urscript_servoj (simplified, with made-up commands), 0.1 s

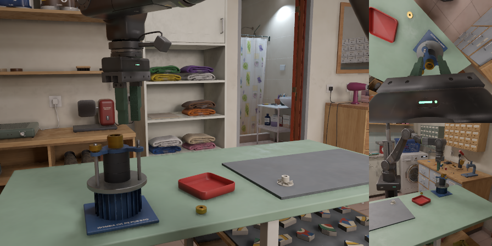R joints -54 45 45 0 90 -13, 480 473 231, 1 0 -100, -93 38 -1, 37. Torso joints 430. Camera -165 350 318, 99 1 -16, 1 -100 -1
servoj([-0.9502, 0.7778, 0.7838, -0.0074, 1.5783, -0.2344])
rq_move(169)
set_torso([0.430])

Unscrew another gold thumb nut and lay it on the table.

servoj([-0.9977, 0.8531, 0.6552, -0.0054, 1.6310, -0.0697])
